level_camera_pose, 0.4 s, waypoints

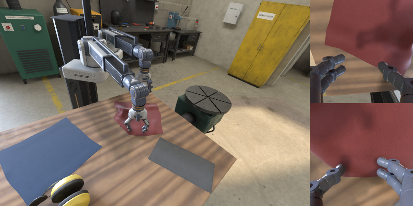R -16 587 533, 2 100 0, 99 -2 11, 56, tips 0 -37 146, 12 36 147, -12 36 147. L -12 502 769, 1 100 0, -85 0 -52, 59, tips 0 39 146, 12 -37 147, -12 -37 147. Camera 609, 8 60 80, 99 -14 0
R496647383502600500599498511056t500500500i500500500m500500500 L497626442501600500415500448059t500500500i500500500m500500500

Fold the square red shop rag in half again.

R496649383502600500599498511056t500500501 L488626441502600500401502488058
